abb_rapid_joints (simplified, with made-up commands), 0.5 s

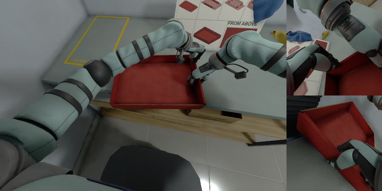R joints 80 59 -68 95 129 -79 -34, 518 -145 798, 3 -15 -99, -21 97 -15, 4, tips 17 34 103, 18 50 104, 4 50 104. L joints 81 19 -48 71 84 -63 8, 606 -122 845, 8 -19 -98, -40 89 -21, 0, tips 12 -45 100, 18 -36 103, 3 -40 104. Torso joints 146. Base. Head 12 48. Camera 199 16 1235, 44 14 -89, 20 -98 -5
T_ROB_R: MoveAbsJ [80.5,59.3,-67.6,94.9,128.6,-78.6,-33.6], v10, fine, tool0;
T_ROB_R: g_MoveTo 3.6;
T_ROB_R: Set_thumb [16.9,33.9,102.6];
T_ROB_R: Set_index [18.2,50.0,104.0];
T_ROB_R: Set_middle [4.3,50.1,103.8];
T_ROB_L: MoveAbsJ [80.7,18.5,-47.6,71.0,84.0,-63.2,7.8], v10, fine, tool0;
T_ROB_L: g_MoveTo 0.0;
T_ROB_L: Set_thumb [11.5,-44.8,100.4];
T_ROB_L: Set_index [17.8,-36.0,103.3];
T_ROB_L: Set_middle [3.4,-39.5,103.8];
Set_torso [146.2];
Set_base [0.0,0.0,0.0];
Set_head [11.9,48.0];

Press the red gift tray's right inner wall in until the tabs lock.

T_ROB_R: MoveAbsJ [80.6,59.5,-67.7,95.4,128.4,-78.5,-33.1], v10, fine, tool0;
T_ROB_R: g_MoveTo 0.3;
T_ROB_R: Set_thumb [19.3,62.9,84.6];
T_ROB_R: Set_index [16.5,31.0,95.0];
T_ROB_R: Set_middle [4.3,44.0,101.5];
T_ROB_L: MoveAbsJ [82.1,21.9,-47.0,75.7,85.9,-67.1,12.8], v40, fine, tool0;
T_ROB_L: Set_thumb [13.5,-44.5,100.9];
T_ROB_L: Set_index [17.0,-34.5,102.3];
T_ROB_L: Set_middle [3.6,-37.9,103.5];
Set_head [11.7,48.0];
